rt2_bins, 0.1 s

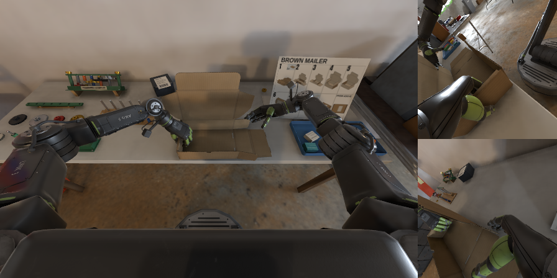R 550 -219 786, -58 71 -40, 80 41 -43, 96, tips 15 -12 123, 21 105 124, 4 106 125, -13 107 122, -28 103 103. L 467 130 721, 1 6 -100, 21 98 6, 3, tips 16 -35 125, 23 -56 121, 3 -52 117, -13 -47 112, -29 -74 109. Base. Head 0 55. Camera 94 -1 1297, 57 0 -82, 0 -100 0

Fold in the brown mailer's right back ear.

0 125 130 128 128 128 130 0 128 128 128 128 128 128 128 128 128 128 128 128 128 128 128 128 128 128 128 128 128 255 128 128 128 128 128 128 128 128 128 128 128 128 128 128 128 128 128 128 128 128
